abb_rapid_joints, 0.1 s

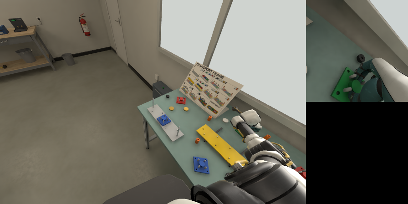R joints 3 52 43 18 -52 70, 221 -790 846, -12 -1 -99, 2 -100 0, 28, tips 15 25 125, 24 69 126, 6 66 125, -10 40 66, -21 39 59. Torso joints 453. Base. Head -22 45. Camera 65 -37 1558, 66 -26 -71, -37 -93 0
MoveAbsJ [2.9,52.3,43.4,18.2,-52.0,69.8], vmax, fine, tool0;
g_MoveTo 27.7;
Set_thumb [15.1,24.9,124.8];
Set_index [24.0,69.1,125.7];
Set_middle [6.4,66.1,125.1];
Set_ring [-9.8,39.9,66.4];
Set_little [-21.3,38.9,59.5];
Set_torso [452.8];
Set_base [0.0,0.0,0.0];
Set_head [-21.9,45.0];

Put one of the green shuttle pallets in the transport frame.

MoveAbsJ [3.1,52.1,43.0,18.3,-51.9,69.5], vmax, fine, tool0;
g_MoveTo 10.1;
Set_thumb [17.1,43.9,118.8];
Set_index [23.0,61.1,122.7];
Set_middle [5.4,61.1,122.1];
Set_ring [-9.8,39.9,63.4];
Set_little [-21.3,38.9,57.5];
